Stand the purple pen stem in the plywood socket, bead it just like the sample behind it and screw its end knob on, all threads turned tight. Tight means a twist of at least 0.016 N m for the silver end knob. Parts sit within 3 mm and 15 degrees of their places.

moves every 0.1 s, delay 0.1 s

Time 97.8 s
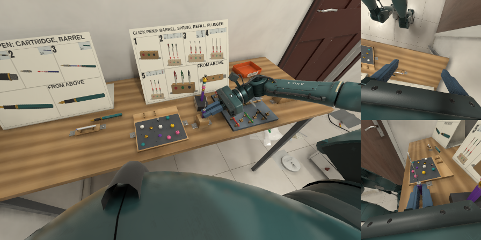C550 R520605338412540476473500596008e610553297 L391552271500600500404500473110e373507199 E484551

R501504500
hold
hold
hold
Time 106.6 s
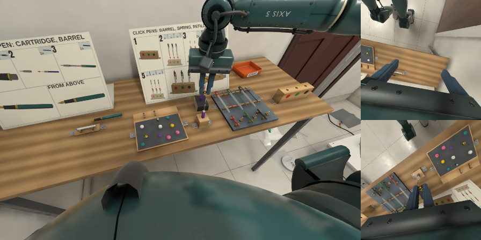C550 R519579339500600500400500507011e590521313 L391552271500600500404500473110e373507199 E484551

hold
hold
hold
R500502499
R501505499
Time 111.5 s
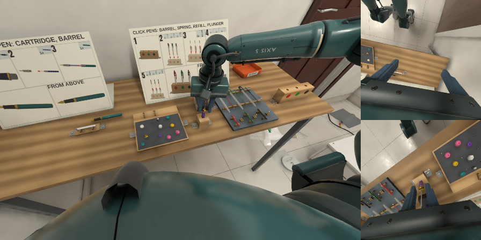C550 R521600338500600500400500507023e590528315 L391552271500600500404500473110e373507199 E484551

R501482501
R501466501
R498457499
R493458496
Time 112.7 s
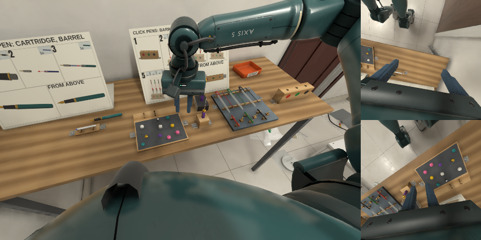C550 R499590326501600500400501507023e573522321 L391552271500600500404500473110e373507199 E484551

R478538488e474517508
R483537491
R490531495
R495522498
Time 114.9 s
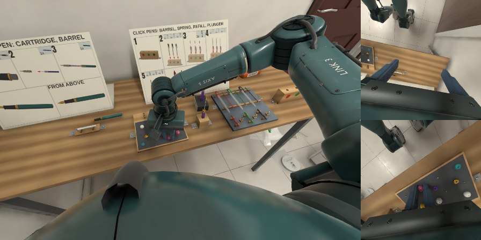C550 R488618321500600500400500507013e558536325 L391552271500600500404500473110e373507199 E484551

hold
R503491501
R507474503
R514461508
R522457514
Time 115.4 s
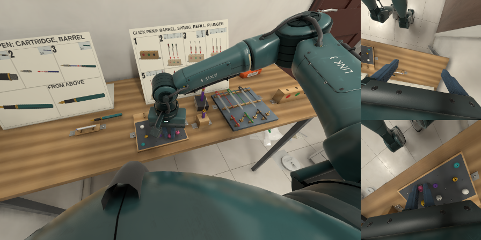C550 R490613321500600500400500507013e560533325 L391552271500600500404500473110e373507199 E484551

R528458519e534476490
R531460520
R533462520
R536462521
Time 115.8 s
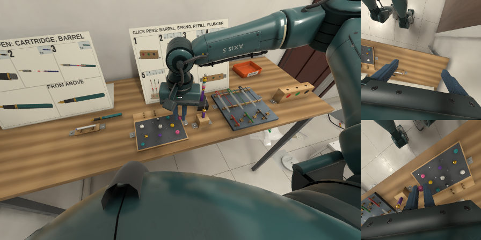C550 R500595328500600500400500507013e573523321 L391552271500600500404500473110e373506199 E484551

R536467521
R532473519
R526482515
R520492512
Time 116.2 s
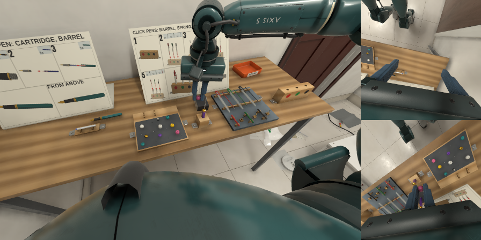C550 R515581336500600500400500507013e587520315 L391552271500600500404500473110e373506199 E484551

R513499508
R506501503
hold
R500500500
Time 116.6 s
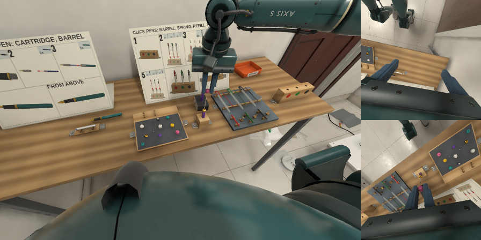C550 R521579339500600500400500507013e591520312 L391552271500600500404500473110e373506199 E484551

R500500500
R500501500
R500504499
R500506498e500499500
R500506498
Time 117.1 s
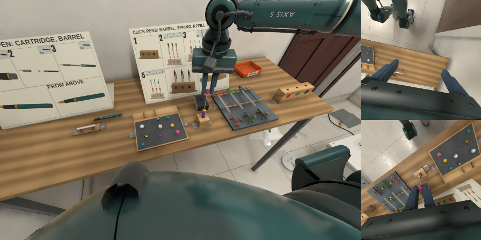C550 R521580339500600500400500507013e591521313 L391552271500600500404500473110e373506199 E484551

R500505499
R500506499
R500505500
R500504500
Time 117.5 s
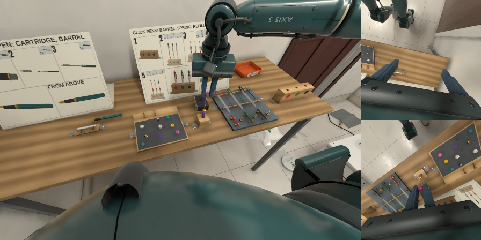C550 R521582339500600500400500507013e591521313 L391552271500600500404500473110e373507199 E484551

R500503500500499500500
R500502500
R500502501
R500503501
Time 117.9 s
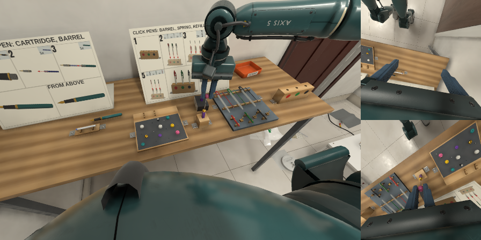C550 R521584339500600500400500506013e591522313 L391552271500600500404500473110e373507199 E484551

R500504500
R500504499
R500505500
R499505500
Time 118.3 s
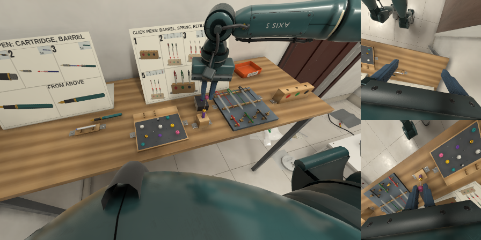C550 R521585339500600500400500506013e591522313 L391552271500600500404500473110e373507199 E484551

R499506500
R500506500
R500506500
R500506501
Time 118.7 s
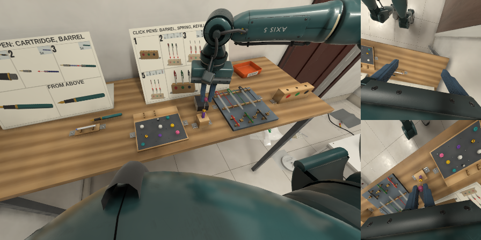C550 R521588339500600500400500506013e591523313 L391552271500600500404500473110e373507199 E484551

R500506501
R500506500
R500506500
R500506500
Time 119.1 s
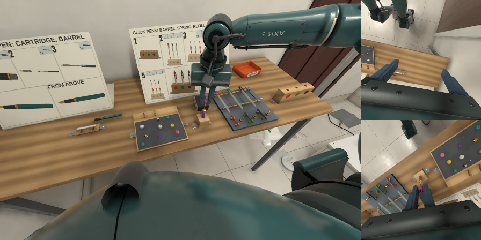C550 R521590339500600500400500506013e590524314 L391552271500600500404500473110e373507199 E484551

R500506500
R500506499
R500506499
R500505499
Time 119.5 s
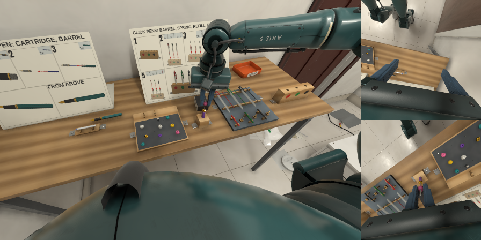C550 R521593339500600500400500506013e590525314 L391552271500600500404500473110e373507199 E484551

R500506500
R500506500
R500506500
R500506500
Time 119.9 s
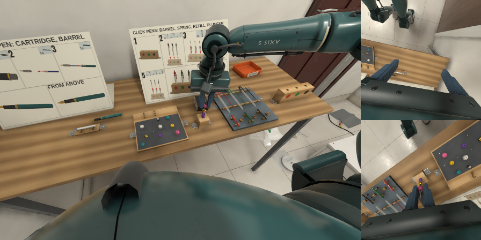C550 R521595339500600500400500506013e590527314 L391552271500600500404500473110e373507199 E484551

R500506500
R500505500
R500504500
hold
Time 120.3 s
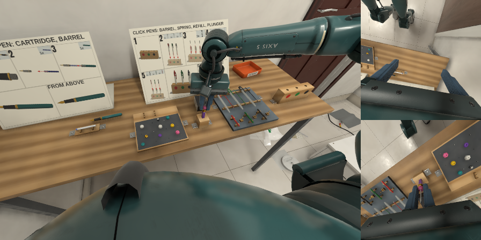C550 R521598339500600500400500506013e590528314 L391552271500600500404500473110e373507199 E484551

hold
hold
R500500500500500500514
R500500500500500500511
hold
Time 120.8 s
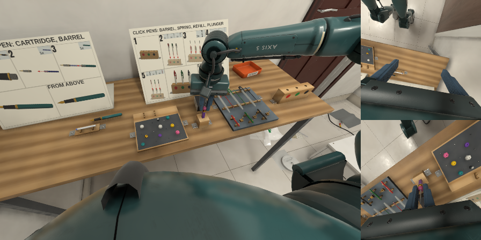C550 R521598339500600500400500506014e590528315 L391552271500600500404500473110e373507199 E484551

hold
R500490500
R500472501e503486496
R497458500e500480496
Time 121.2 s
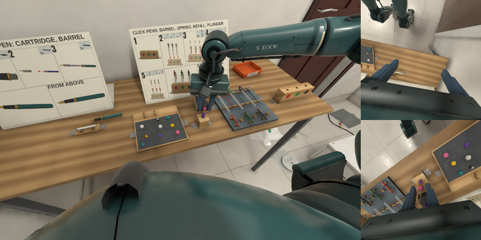C550 R521598339500600500400500506024e590527314 L391552271500600500404500473110e373507199 E484551

R491454498500499500500e495479498
R479461496500496500500
R464473495500492500500
R453491493499489500500
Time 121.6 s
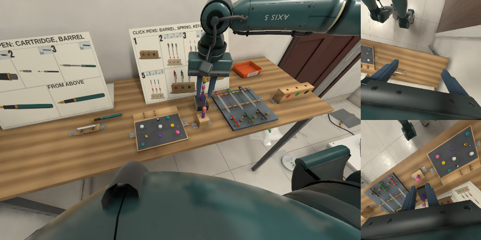C550 R517579338500600501400500504024e588519314 L391552271500600500404500473110e373507199 E484551

R449506492499488500500
R451519492500488500500
R456529494501488500500e458508512
R462536495500488500500
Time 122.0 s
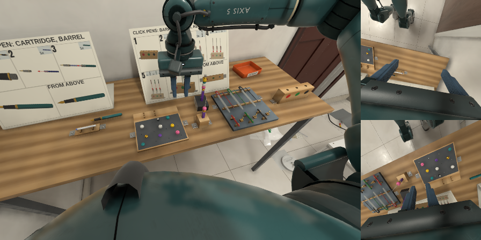C550 R499579336500600500401500490024e570519321 L391552271500600500404500473110e373507199 E484551

R467541496500488501500
R474545496500489501500
R481546498501490501500
R488542498501493500500
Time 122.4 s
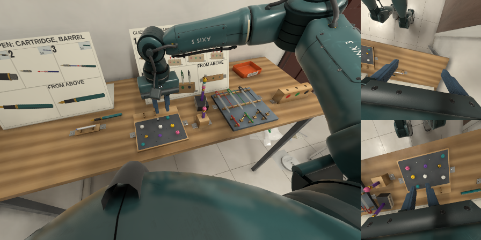C550 R482597333500600499404500471024e555526325 L391552271500600500404500473110e373507199 E484551

R495534499500496500500
R499522500
R500510500
hold
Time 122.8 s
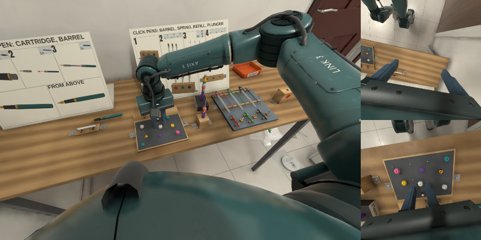C550 R479611333500600500407500464024e550534325 L391552271500600500404500473110e373507199 E484551

hold
R501508500
R502514500
R502516500
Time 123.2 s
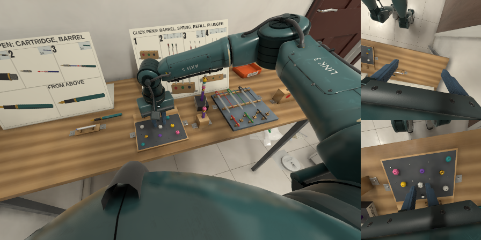C550 R479613333500600500407500464024e550535326 L391552271500600500404500473110e373507199 E484551

R500511501
R500506500
R500502500
hold
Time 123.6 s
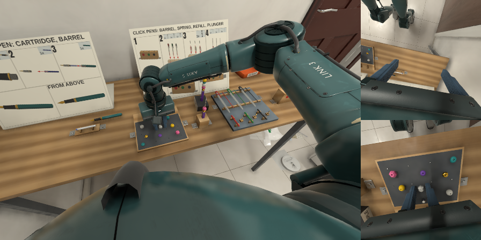C550 R479618333500600500407500464024e550538326 L391552271500600500404500473110e373507199 E484551

hold
R500500500500500500475
hold
hold
hold
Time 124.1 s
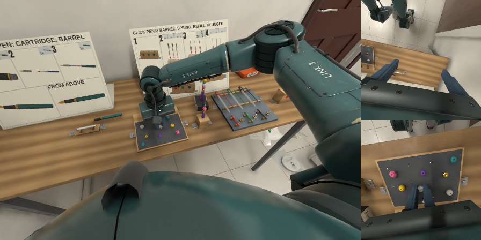C550 R479618333500600500407500464013e550538326 L391552271500600500404500473110e373507199 E484551

hold
hold
R503490501500501500500
R509473502e513480499
R518461503500505500500
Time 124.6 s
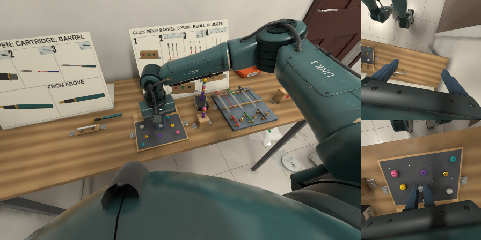C550 R480617333500600500407500464013e550537326 L391552271500600500404500473110e373507199 E484551

R528458505500510500500
R535459507500514500500
R540461508500516500500
R542463507499516499500
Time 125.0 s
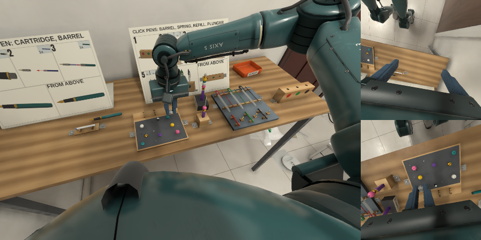C550 R493597335499600501402500479013e563526324 L391551271500600500404500473110e373506199 E484551

R544464506499515499500
R544467506500514500500
R543472506500513500500e539489482
R536480505500509499500
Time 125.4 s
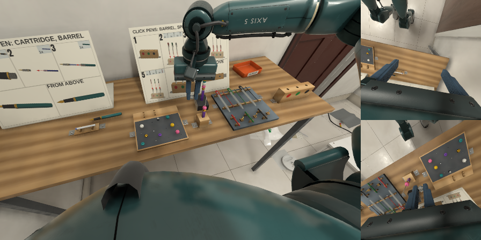C550 R509584338499600500400499498013e581520317 L391551271500600500404500473110e373506199 E484551

R527491504500504499500
R516499502
R507500501
hold
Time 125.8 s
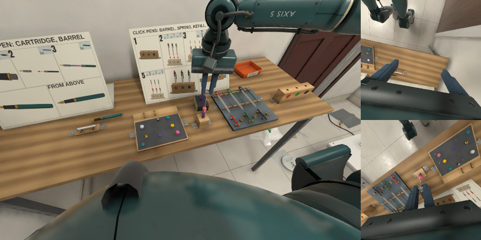C550 R521579339500600500400500506013e591520312 L391552271500600500404500473110e373507199 E484551

hold
hold
R500502500
R500504500
R499505499
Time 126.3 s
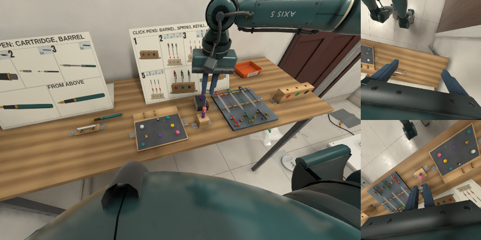C550 R521580339500600500400500506013e591520312 L391552271500600500404500473110e373507199 E484551

R499505499
R500505499
R500506499
R500505499
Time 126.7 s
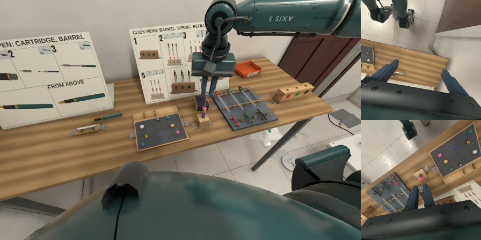C550 R521582339500600500400500506013e591521313 L391552271500600500404500473110e373507199 E484551

R500504500
R501503500
R501503500
R500503500
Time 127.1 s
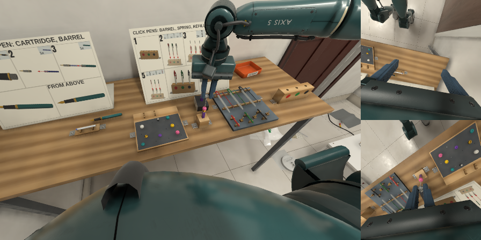C550 R521584338500600500400500506013e591521313 L391552271500600500404500473110e373507199 E484551

hold
R500502500
R500503500
R500505500
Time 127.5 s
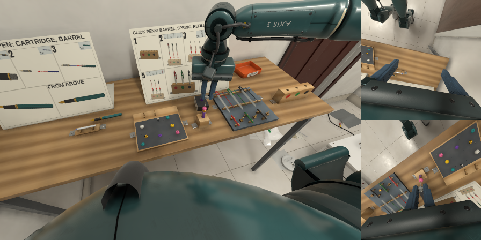C550 R521585339500600500400500506013e591522313 L391552271500600500404500473110e373507199 E484551

R500505500
R500506500
R500506500
R500506500
